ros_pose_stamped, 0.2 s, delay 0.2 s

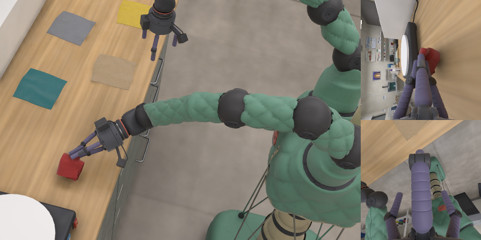R 628 -124 213, 0 0 -100, 0 -100 0, 102. L 773 259 69, 71 62 -32, 25 -65 -71, 7. Camera 461 1204 1494, 2 -64 -77, -97 -21 15
right_pose: {position: {x: 0.6285, y: -0.1244, z: 0.2129}, orientation: {x: 1.000, y: 0.000, z: -0.001, w: 0.000}}
right_gripper: {position: 0.1019}
left_pose: {position: {x: 0.7733, y: 0.2586, z: 0.0688}, orientation: {x: -0.811, y: 0.054, z: -0.412, w: 0.412}}
left_gripper: {position: 0.0067}

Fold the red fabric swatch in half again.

right_pose: {position: {x: 0.6284, y: -0.1242, z: 0.2129}, orientation: {x: 1.000, y: 0.000, z: -0.001, w: 0.000}}
right_gripper: {position: 0.1020}
left_pose: {position: {x: 0.7725, y: 0.2595, z: 0.0681}, orientation: {x: -0.803, y: 0.057, z: -0.414, w: 0.424}}
left_gripper: {position: 0.0069}
